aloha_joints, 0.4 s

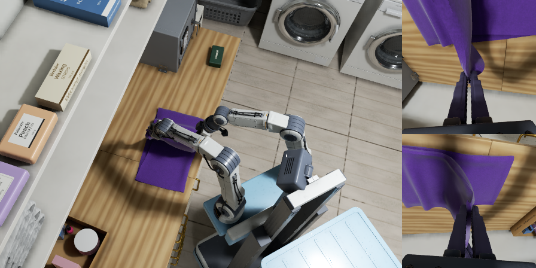R joints -45 14 94 13 46 -8, 612 206 1057, 19 43 -88, -74 65 15, 8. L joints 24 8 102 12 43 12, 732 349 1058, 48 5 -88, -61 74 -29, 5. Torso joints 619. Camera -146 737 2822, 38 -29 -88, -48 -87 8
[0.421, 0.144, 1.783, 0.217, 0.743, 0.204, 0.06, -0.790, 0.252, 1.633, 0.227, 0.809, -0.145, 0.09, 0.619]

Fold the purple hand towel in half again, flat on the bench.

[0.636, 0.228, 1.979, 0.408, 0.610, -0.144, 0.00, -0.968, 0.382, 1.765, 0.227, 0.557, -0.030, 0.05, 0.619]
